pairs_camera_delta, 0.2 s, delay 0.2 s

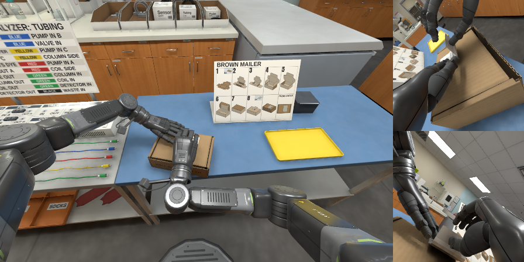R -46 32 596, 8 -26 96, 6 -96 -27, 23, tips 15 27 125, 22 65 126, 4 65 125, -13 65 122, -27 67 109. L -134 48 701, 15 68 72, -98 2 19, 30, tips 55 -104 75, 27 -144 97, 4 -154 101, -18 -145 98, -40 -123 85. Base. Head -3 46. Camera 1399, 0 -67 -74

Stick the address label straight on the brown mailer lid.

R: position x=+0 y=+0 z=+0 thumb thumb_x=+2 thumb_y=+0 thumb_z=+0 index index_x=+0 index_y=+1 index_z=+1 middle middle_x=+0 middle_y=-1 middle_z=+0 ring ring_x=+0 ring_y=+0 ring_z=+0 little little_x=+0 little_y=+0 little_z=+0 | L: position x=-2 y=+4 z=+5 rotation rx=+0.0 ry=-0.2 rz=+0.2 grip=-2 thumb thumb_x=+0 thumb_y=+0 thumb_z=+0 index index_x=+0 index_y=+1 index_z=+2 middle middle_x=+0 middle_y=+2 middle_z=+2 ring ring_x=+0 ring_y=+0 ring_z=+0 little little_x=+0 little_y=+0 little_z=+0 | base forward=+0 left=+0 turn_left=+0.0 | head pan=-0.1 tilt=-0.1
